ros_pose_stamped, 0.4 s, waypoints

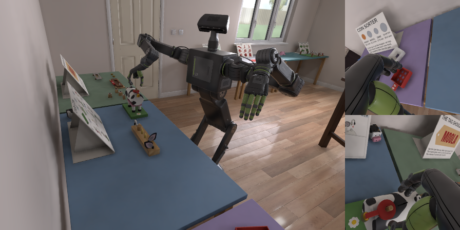R 450 -248 220, 2 2 -100, 53 -84 -1, 55, tips 15 12 125, 24 81 126, 6 81 125, -10 40 66, -22 39 60. L 443 520 331, 8 3 -100, -94 -34 -9, 96, tips 15 12 123, 21 -106 124, 4 -106 125, -13 -107 122, -28 -104 102. Base. Camera 1120 835 650, -61 -65 -46, -75 66 6
right_pose: {position: {x: 0.4500, y: -0.2475, z: 0.2204}, orientation: {x: -0.960, y: -0.278, z: -0.010, w: 0.007}}
right_gripper: {position: 0.0546}
right_thumb: {thumb_x: 0.0153, thumb_y: 0.0117, thumb_z: 0.1246}
right_index: {index_x: 0.0238, index_y: 0.0812, index_z: 0.1257}
right_middle: {middle_x: 0.0064, middle_y: 0.0814, middle_z: 0.1249}
right_ring: {ring_x: -0.0103, ring_y: 0.0399, ring_z: 0.0658}
right_little: {little_x: -0.0216, little_y: 0.0386, little_z: 0.0598}
left_pose: {position: {x: 0.4429, y: 0.5196, z: 0.3310}, orientation: {x: -0.819, y: 0.572, z: -0.025, w: 0.035}}
left_gripper: {position: 0.0960}
left_thumb: {thumb_x: 0.0150, thumb_y: 0.0120, thumb_z: 0.1231}
left_index: {index_x: 0.0211, index_y: -0.1056, index_z: 0.1242}
left_middle: {middle_x: 0.0040, middle_y: -0.1062, middle_z: 0.1253}
left_ring: {ring_x: -0.0126, ring_y: -0.1069, ring_z: 0.1215}
left_little: {little_x: -0.0281, little_y: -0.1044, little_z: 0.1022}
base: {forward: 0.0000, left: 0.0000, turn_left: 0.000}

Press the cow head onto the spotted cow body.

right_pose: {position: {x: 0.4364, y: -0.2688, z: 0.2430}, orientation: {x: -0.998, y: -0.063, z: 0.016, w: -0.001}}
right_gripper: {position: 0.0551}
right_thumb: {thumb_x: 0.0154, thumb_y: 0.0110, thumb_z: 0.1245}
right_index: {index_x: 0.0238, index_y: 0.0821, index_z: 0.1256}
right_middle: {middle_x: 0.0064, middle_y: 0.0815, middle_z: 0.1249}
right_ring: {ring_x: -0.0104, ring_y: 0.0399, ring_z: 0.0656}
right_little: {little_x: -0.0213, little_y: 0.0386, little_z: 0.0599}
left_pose: {position: {x: 0.4429, y: 0.5199, z: 0.3307}, orientation: {x: -0.819, y: 0.572, z: -0.025, w: 0.035}}
base: {forward: 0.0001, left: -0.0001, turn_left: 0.000}
